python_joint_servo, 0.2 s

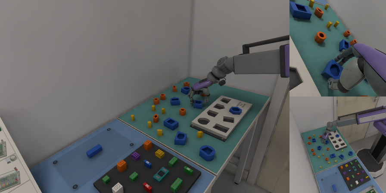R joints 32 70 194 39 -55 -78, 679 -273 770, 0 -1 -100, 89 46 0, 44, tips 15 17 122, 24 80 123, 6 74 123, -8 31 78, -18 32 70. Torso joints 706. Base. Camera 278 510 1272, 63 -62 -47, -72 -69 -6
arm.servo_j([0.560, 1.215, 0.194, 0.678, -0.963, -1.362])
arm.gripper.move(0.044)
arm.move_thumb(0.015, 0.017, 0.122)
arm.move_index(0.024, 0.080, 0.123)
arm.move_middle(0.006, 0.074, 0.123)
arm.move_ring(-0.008, 0.031, 0.078)
arm.move_little(-0.018, 0.032, 0.070)
torso.move(0.706)
base.move(0.000, 0.000, 0.000)

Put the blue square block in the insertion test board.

arm.move_index(0.024, 0.079, 0.123)
arm.move_little(-0.018, 0.032, 0.071)
